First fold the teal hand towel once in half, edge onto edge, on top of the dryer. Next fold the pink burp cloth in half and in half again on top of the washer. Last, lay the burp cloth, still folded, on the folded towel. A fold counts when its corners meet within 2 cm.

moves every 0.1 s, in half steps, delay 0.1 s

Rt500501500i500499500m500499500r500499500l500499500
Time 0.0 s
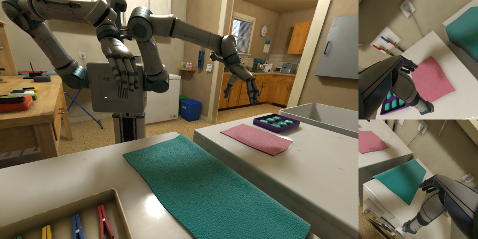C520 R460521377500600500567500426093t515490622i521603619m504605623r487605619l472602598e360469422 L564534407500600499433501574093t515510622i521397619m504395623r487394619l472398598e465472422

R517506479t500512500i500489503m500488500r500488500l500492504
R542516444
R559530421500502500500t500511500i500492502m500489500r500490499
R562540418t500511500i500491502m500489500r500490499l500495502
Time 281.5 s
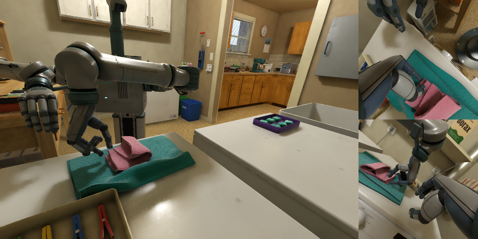C520 R417549353528588463552453429036t515522622i521573623m504573623r487574620l472575608e311518426 L454560345553583520571444543003t515469621i516437622m506464586r491469578l482468570e509517400

Li500498500
hold
hold
L504502501
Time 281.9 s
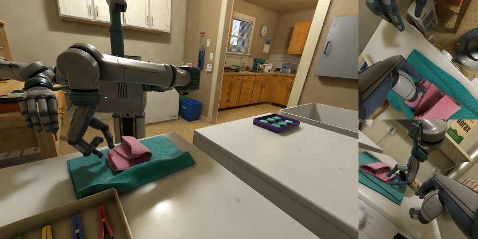C520 R417549353528588462552453429036t515522622i521573623m504573623r487574620l473575608e311518426 L454560345553583520571444543007t515471622i515434623m506463587r491469578l482468570e510518401

L507506502
L509506504
L509504504501500498500
L507502504503498495500
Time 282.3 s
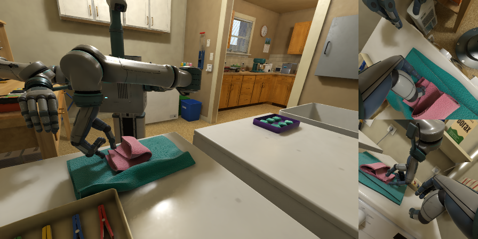C520 R417549353528588463552453429036t515522622i521573623m504573623r487574620l473575608e311518426 L455561346553583520571444543007t515471622i515434622m506463587r491469578l482468570e511518401

L505498503504498493500
L505496503508500490500
L504496501509500487500e480492493
L502496501509500485500
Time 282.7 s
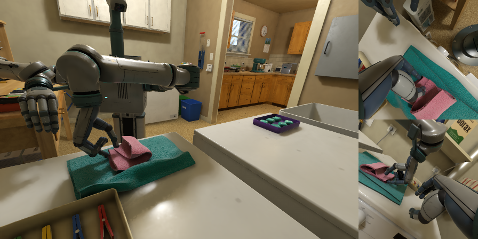C520 R417549353528588462552453429036t515522622i521573623m504573623r487574620l473575608e311518425 L457560347557579523568439542007t515471622i515434622m506463587r491469578l482468570e509516401

L502496501507500486500
L502494501507500486500
L504494501507500488500
L504494501507500488500
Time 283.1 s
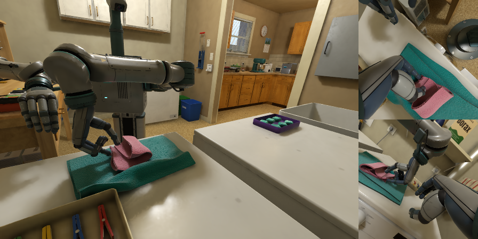C520 R417549353528588462552453429036t515522622i521573623m504573623r487574620l473575608e311518425 L458559348565570528560429537007t515471622i515434622m506463587r491469578l482468570e504514399

L504494501505500488500
L502496501
hold
hold
